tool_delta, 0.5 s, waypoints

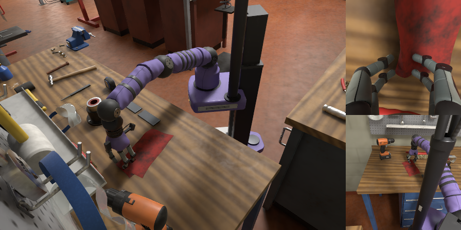R -281 717 523, -6 99 -10, 81 -1 -59, 35, tips 18 -26 147, 18 26 146, -18 25 146, -18 -26 146. Camera 1618, -7 68 73, 99 11 0

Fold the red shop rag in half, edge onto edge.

R500500501500500500490t500505500i500495500m500496500r500505500
